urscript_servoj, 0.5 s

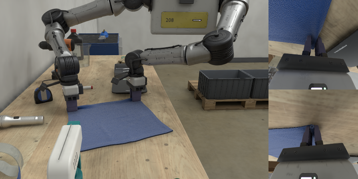R joints 9 76 -38 109 65 -68 -83, 355 -468 15, 1 0 -100, -92 -39 -1, 11. L joints 63 -19 -110 89 64 -80 47, 241 -216 15, 0 0 -100, -92 -39 0, 15. Torso joints 467. Base. Camera 1200 -192 416, -93 -3 -35, -3 100 0
servoj([0.1488, 1.3224, -0.6655, 1.9106, 1.1387, -1.1901, -1.4426]) # right
rq_move(225) # right
servoj([1.0990, -0.3262, -1.9179, 1.5447, 1.1189, -1.3923, 0.8181]) # left
rq_move(214) # left
set_torso([0.467])
set_base([0.000, 0.000, 0.0000])

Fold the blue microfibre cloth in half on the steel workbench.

servoj([0.1674, 1.2985, -0.6673, 1.8983, 1.1314, -1.2141, -1.4462]) # right
rq_move(239) # right
servoj([1.1018, -0.3114, -1.9164, 1.5471, 1.1199, -1.3862, 0.8050]) # left
rq_move(242) # left
set_base([0.000, 0.000, 0.0001])
